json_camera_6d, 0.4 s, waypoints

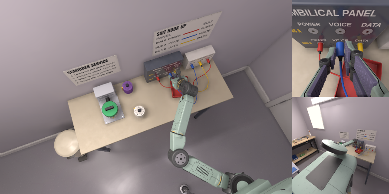R 175 -136 1219, -26 -40 88, 93 -34 12, 17. Base. Camera 1268, 0 -31 -95
{"arm": {"position": [0.175, -0.136, 1.219], "rotation": [-0.252, -0.849, -0.465, 0.932, -0.342, 0.120], "gripper": 0.017}, "base": [0.000, 0.000, 0.000]}

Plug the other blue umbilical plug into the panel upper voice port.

{"arm": {"position": [0.174, -0.138, 1.221], "rotation": [-0.245, -0.853, -0.461, 0.936, -0.333, 0.118], "gripper": 0.000}, "base": [0.000, 0.000, 0.000]}
